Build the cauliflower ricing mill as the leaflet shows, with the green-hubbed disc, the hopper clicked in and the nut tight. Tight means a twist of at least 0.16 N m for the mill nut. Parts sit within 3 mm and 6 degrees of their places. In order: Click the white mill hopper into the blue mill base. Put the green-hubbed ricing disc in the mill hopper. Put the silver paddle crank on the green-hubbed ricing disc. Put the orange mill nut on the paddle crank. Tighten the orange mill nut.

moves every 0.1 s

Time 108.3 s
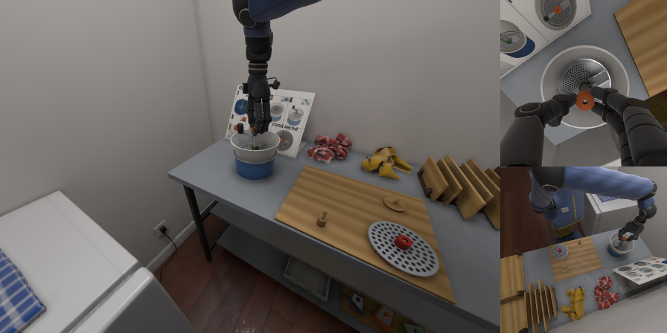C535 R504559395498600499538500407022t500478676i515520678m485524678e578455309 E515535

hold
Rt500518493i500488496m500484495
R498498499500503500500t500520492i500486495m500482494
R498498499500519500500
R499499499500537500500e507511510
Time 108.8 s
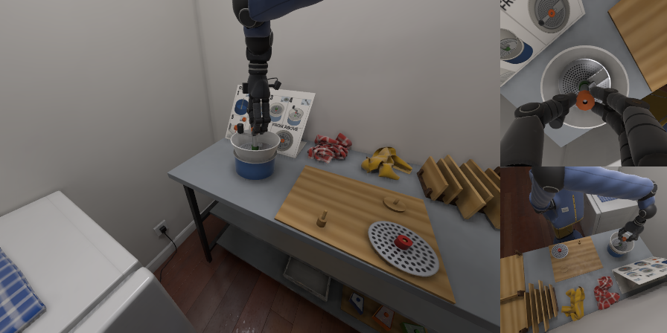C535 R505559395498600499532500405022t500478676i515520678m485524678e579456310 E515535

R499499499500546500500
R499499498500548500500
R499499499500548500500
R499499499500548500500e507515512
R498500499500548500500
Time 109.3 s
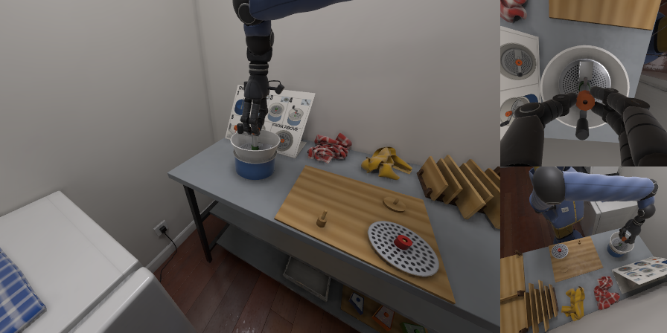C535 R505559395498600501452500412022t500478676i515520678m485524678e585463316 E515535

R498500499500547500500e504511509
R498500499500546500500e498501502
R498500499500543500500e497500501
R498500499500529500500
R499500500500512500500
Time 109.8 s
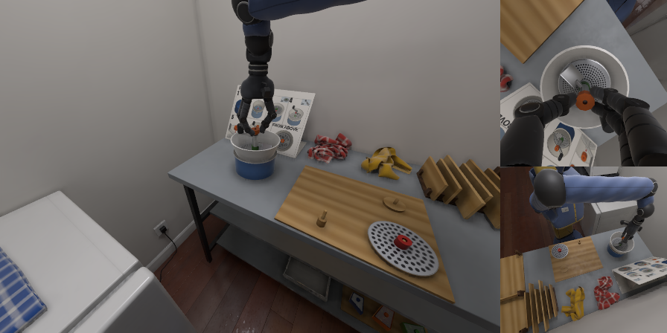C535 R505559394499600502403499475022t500478676i515520677m485524678e587465317 E515535

hold
hold
R498500500500517500500e494494497
R498500500500535500500e494495498
R498500499500543499500e493495497
